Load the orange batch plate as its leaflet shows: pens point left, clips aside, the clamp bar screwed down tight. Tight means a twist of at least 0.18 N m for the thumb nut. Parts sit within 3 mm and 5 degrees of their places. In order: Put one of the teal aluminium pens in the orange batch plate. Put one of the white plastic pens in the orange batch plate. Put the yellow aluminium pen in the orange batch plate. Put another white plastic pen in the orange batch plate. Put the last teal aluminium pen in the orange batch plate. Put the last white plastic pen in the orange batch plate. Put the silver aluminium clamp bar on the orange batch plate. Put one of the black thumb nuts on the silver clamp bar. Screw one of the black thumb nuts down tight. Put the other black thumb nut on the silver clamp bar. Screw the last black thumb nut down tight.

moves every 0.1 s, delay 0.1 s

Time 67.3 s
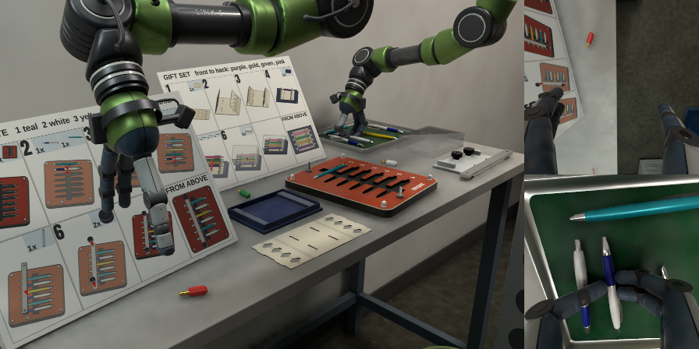C521 R568616629500600500573500569010t500486629i512513631m488513631e638530584 L462570389500600500557500418126t500575645i512426647m488426647e525510450

Rt500499500i500499499m500499499
Rt500501498i500498498m500498498
Rt500502498
Rt500503499m500497499
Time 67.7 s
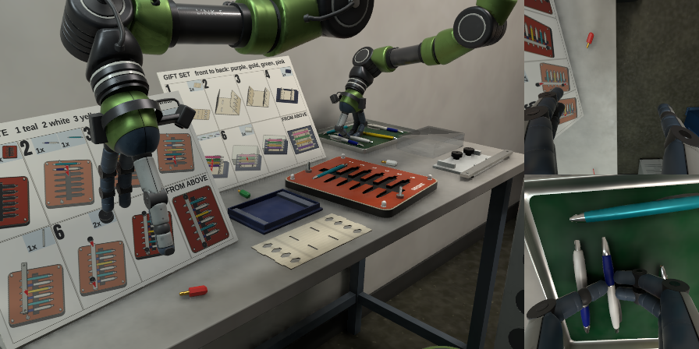C521 R568616629500600500573500569007t500487629i512511631m488511631e638530584 L462570390500600500557500418126t500575645i512426647m488426647e525510450

hold
hold
R502499499499500499500
R502498499497500497500
R504496497495501496500
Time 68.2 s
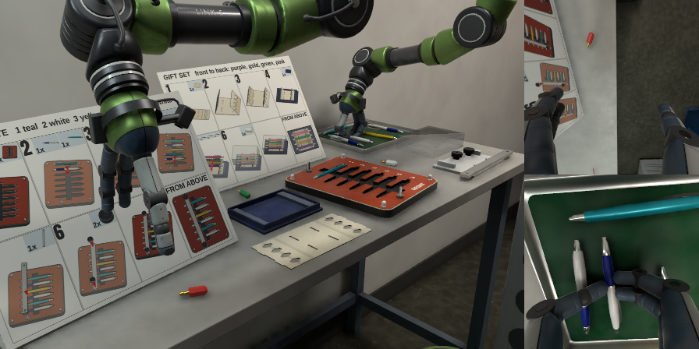C521 R568616629500600500573500569007t500487628i512511630m488511631e638530584 L462570390500600500557500418126t500575645i512426647m488426647e525510450

R507495494494501494500
R512495490494500494500
R517495486494500494500
R521496482495500495500
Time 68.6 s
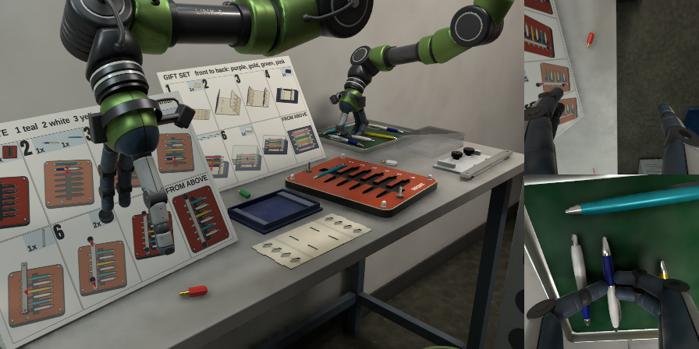C521 R569615627505600494573500568007t500487629i512511630m488511631e637529585 L462570390500600500557500418126t500575645i512426647m488426647e525510450

R523497479496500496500
R523498478
R520499480
R516500484500500500500
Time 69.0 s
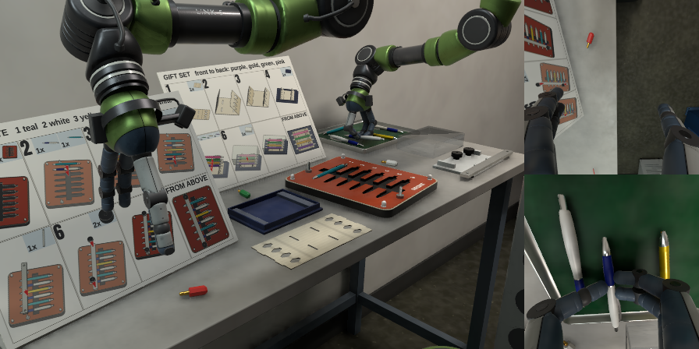C521 R576614621510599490573500568007t500487629i512511630m488511631e641531581 L462570390500600500557500418126t500575645i512426647m488426647e525510450

R512502489501500501500
hold
hold
hold
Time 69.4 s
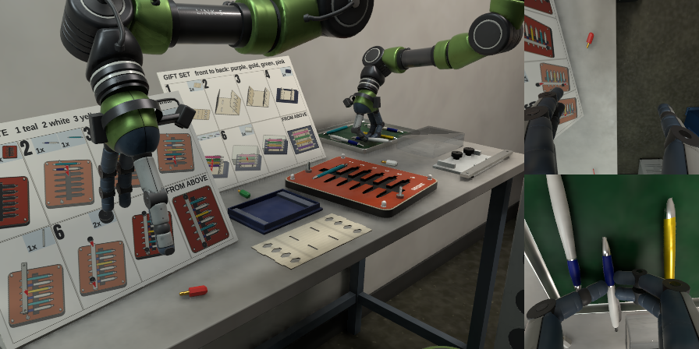C521 R580614617510599490573500569007t500487629i512511630m488511631e646533576 L462570390500600500557500418126t500575645i512426647m488426647e525510450

hold
Rt500502499i500499500m500498499
Rt500501500m500499500
Rt500499500i500501500m500501500
